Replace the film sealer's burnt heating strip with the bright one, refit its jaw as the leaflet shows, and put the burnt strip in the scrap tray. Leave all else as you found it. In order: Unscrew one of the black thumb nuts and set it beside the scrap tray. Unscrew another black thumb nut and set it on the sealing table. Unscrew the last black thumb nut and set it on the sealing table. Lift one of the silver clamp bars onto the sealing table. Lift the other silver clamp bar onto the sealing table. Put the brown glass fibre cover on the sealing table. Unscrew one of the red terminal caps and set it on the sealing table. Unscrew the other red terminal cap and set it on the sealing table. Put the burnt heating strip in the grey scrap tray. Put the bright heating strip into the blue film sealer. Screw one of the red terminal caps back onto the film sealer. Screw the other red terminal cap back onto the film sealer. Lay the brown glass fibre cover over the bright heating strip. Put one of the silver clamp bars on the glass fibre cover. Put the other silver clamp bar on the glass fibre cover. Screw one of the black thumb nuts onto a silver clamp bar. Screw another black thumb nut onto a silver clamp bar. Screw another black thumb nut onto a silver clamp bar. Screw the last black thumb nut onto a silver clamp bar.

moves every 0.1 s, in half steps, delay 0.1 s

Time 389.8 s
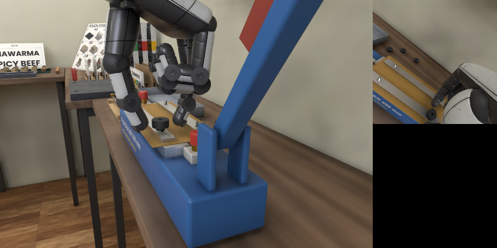C517 R491517340503600494592499540018t521539676i522595678m509561605r486557594l470555584e362458334

R500496502496556497500
R500498502496554497500
R500498500498554498500
R500498500498556500500
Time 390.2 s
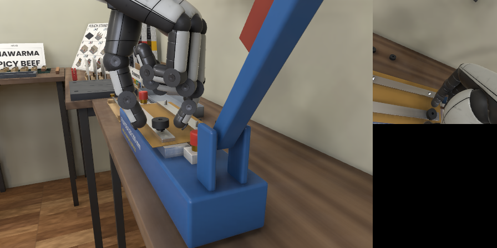C517 R491517341501600493600499499018t521539676i522595678m509561605r486557594l470555584e356459332

R500498500498558500500
R500498502498564500500
R500498500498574500500
R502498500498584502500
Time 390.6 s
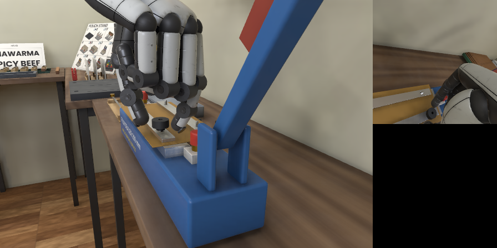C517 R492517341498600493590498456018t521539676i522595678m509561605r486557594l470555584e359459330

R502500500497590504500
R502500500497588504500
R502500500497570504500
R502500500497550504500
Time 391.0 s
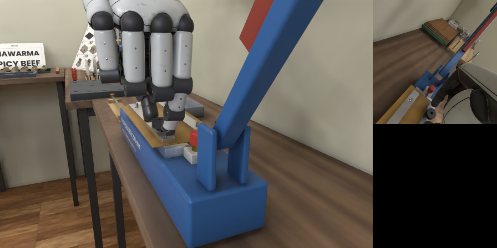C517 R493516341495600496545498411018t521539676i522595678m509561605r486557594l470555584e375458333

R500502500499526504500
hold
hold
Rt500499501
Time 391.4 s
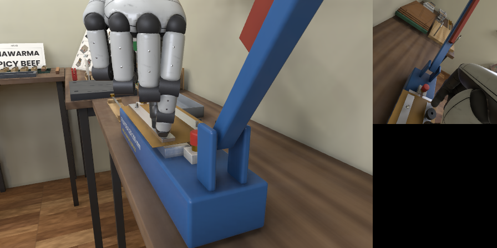C517 R494517341493600497523498403018t521539676i522595678m509561605r486557594l470555584e383459336

R500498500500500500500t501504501i500494500
hold
Rt500506500i500494500
Rt500506500i500494500
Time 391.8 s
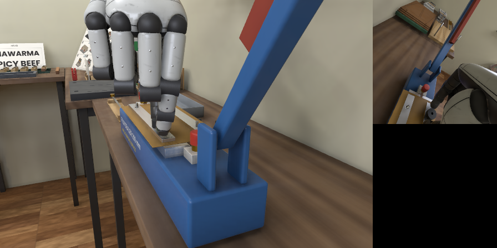C517 R494517341493600496523498403012t522542677i522590678m509561605r486557594l470555584e383459336

Rt500506500i500494500
Rt500505500i500493500
Rt500503499i500496499
R498500500t500506497i501493497m500500498r500500498l500500498
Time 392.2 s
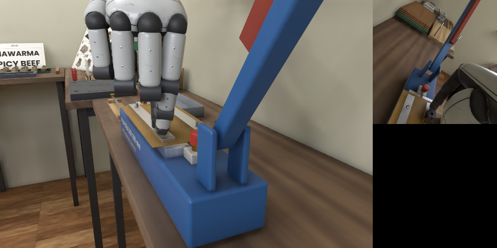C517 R494516341493600496523498403006t521547678i522586679m508561605r486557594l470555584e383459336

Rt501510496i502489496m500499495r500500496l501500496
Rt501511497m500500495r500500496
R498498500500488500500m500500495r500500496l501501496
R498498500500470500500m500500495r500500496l501501496
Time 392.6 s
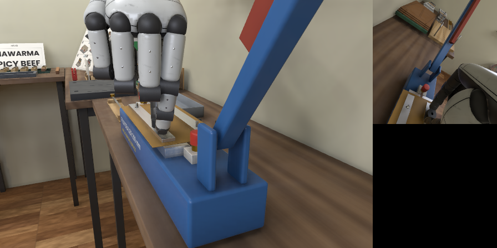C517 R494517341493600496524498403005t521547676i522585678m509562601r486557590l471556581e383459336

R496498499500446500500r500501496
R496498499500422500500m500500496r500501496l500501497
R496498499500410498500m500500496r500501496l500501497
R498498500503410496500
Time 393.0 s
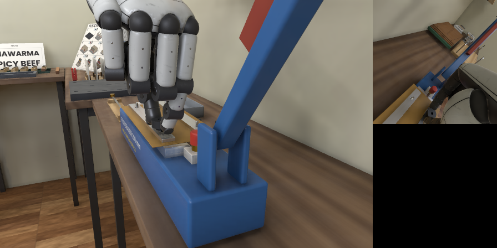C517 R493517341493600493565499424004t522548676i522585679m509562595r487557584l470557576e372458333

R498498500503416496500m500500496r499501497l500501497
R496498499503430496500
R496498499503438496500m500501497r499502498l499501498
R498498498503442496500
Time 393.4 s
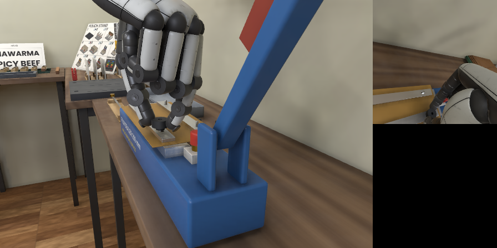C517 R492517341498600491596499472004t521548676i522586679m509562591r486558581l469558573e359459330

R498500498502444498500t501508498m500502498r500502499
R498500498502446498500
R498500498502446498500
R499500496502446498500
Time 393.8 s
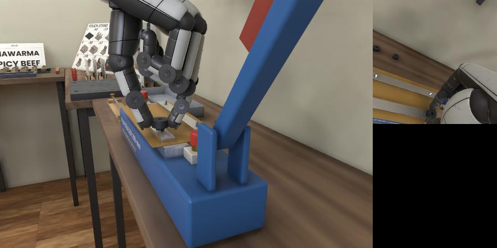C517 R491517341502600491599499514005t521548676i522586679m509564589r486560580l469559572e357459332

R499500496502446500500
R500500498502444500500
R500500498502440500500
R501500496502434500500
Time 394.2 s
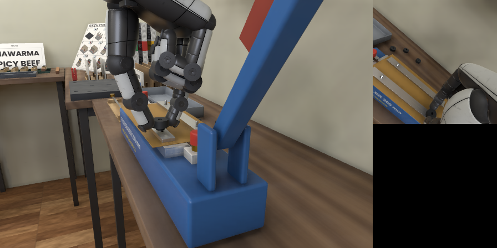C517 R490517340506600493584499554006t521548676i522585679m509564589r486560580l469559572e363458334

R501500496502432500500
R500500498502426502500
R500500498501420504500
R502500498501414504500
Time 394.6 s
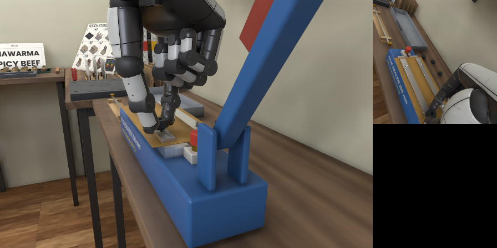C517 R490517338510600497545498589006t522548677i522585679m509564589r486560580l469559572e377458331

R502500498501414504500
R500500500501426504500
R500500500501442504500
R500500500501464504500
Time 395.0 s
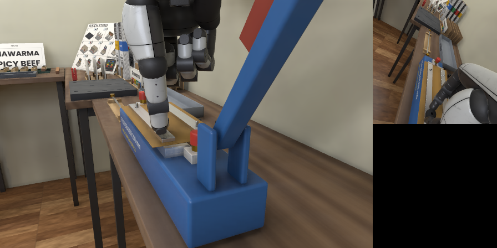C517 R491516337510599503487498599006t522548677i522585679m509564589r486560580l469559572e397462327

hold
R500500500499498504500
hold
hold
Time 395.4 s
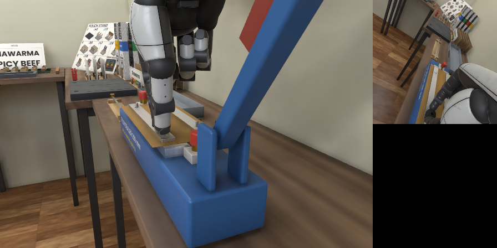C517 R491516337508600504477498597006t522548677i522585679m509564589r486560580l469559572e403464326

hold
R498498498
R498496498
hold
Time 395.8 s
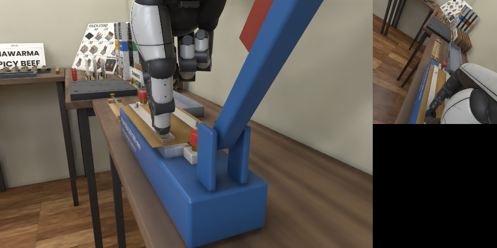C517 R491516337507600504477498597006t522548677i522585679m509564589r486560580l469559572e403464326

R498496500
R496494499
R496492499
R498492500
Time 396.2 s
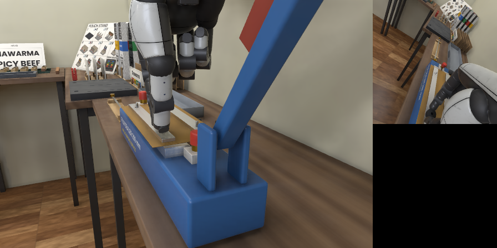C517 R491516337507600504477498597006t522548677i522585679m509564589r486560580l469559572e403464326

R500490500
R500490500
R498492502
R498494500
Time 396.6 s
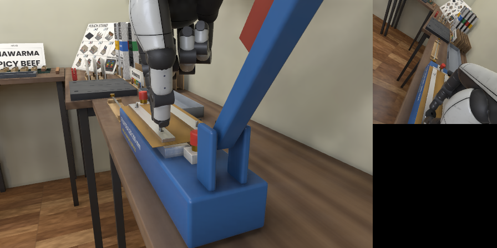C517 R491514337507600504477498597006t522548677i522585679m509564589r486560580l469559572e403464326

R498494500
hold
hold
R502496502500504500500
R503492507500510500500
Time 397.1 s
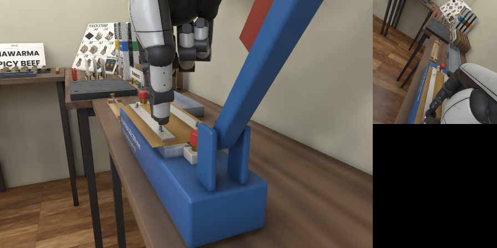C517 R491513337507600504477498597006t522548677i522585679m509564589r486560580l469559572e403464326

R504490511500518500500
R506490513500524500500
R511492516500530498500
R514496521500534498500
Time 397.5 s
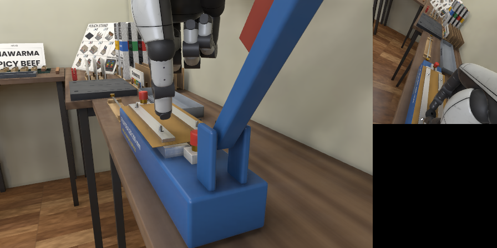C517 R492512339507600503490498599006t522548677i522585679m509564589r486560580l469559572e401463327

R516498523500538498500
R516498525501538496500
R514498523501538496500
R514496523501536496500
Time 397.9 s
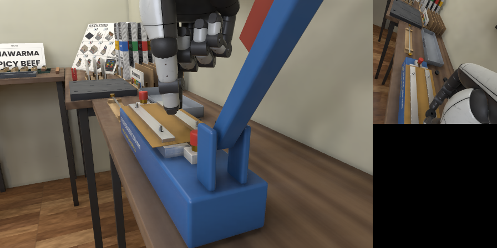C517 R496512344507600500516498599006t522548677i522585679m509564589r486560580l469559572e396461328

R516496521501536496500
R517498519501538496500
R515498519501538496500
R516498521501538496500
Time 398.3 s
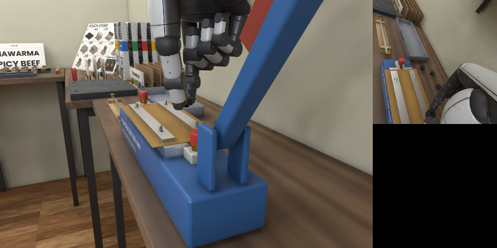C517 R499512350506600498543499590006t522548677i522585679m509564589r486560580l469559572e390460330

R516498523501536496500
R518498524498536498500
R518498524498536498500
R518500524500538498500
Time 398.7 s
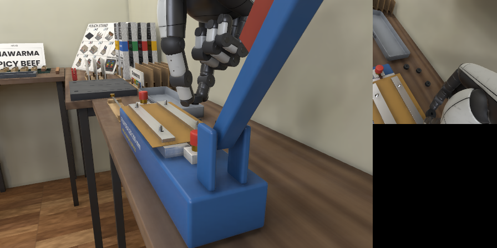C517 R503511355506600496566499575006t522548677i522585679m509564589r486560580l469559572e385459332

R518502522501538496500
R518502522499536496500
R518508524498536498500
R516512523498534498500
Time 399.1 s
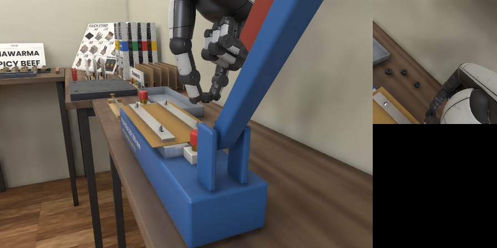C517 R508512361504600495584499554006t522548677i522585678m509564589r486560580l469559572e382459333

R519530530499522496500
R522548537
R525564539
R526562535500500498500
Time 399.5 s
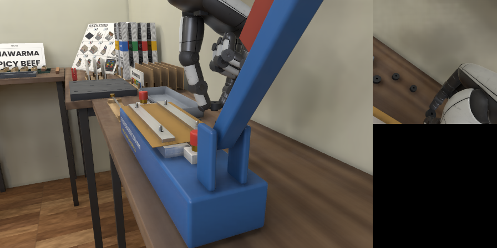C517 R512519367504600493592499539006t522548677i522585678m509564589r486560580l469559572e383459334

R525556531
R520548524
R512536514
R505526507
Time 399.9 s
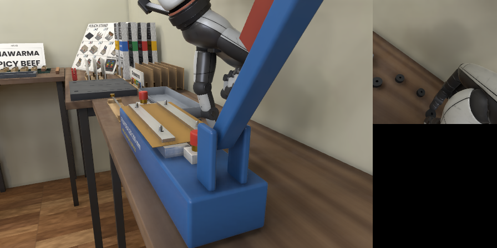C517 R517531374504600493592499539006t522548677i522585678m509564589r486560580l469559572e390460336

R500512502
hold
R498498500
hold
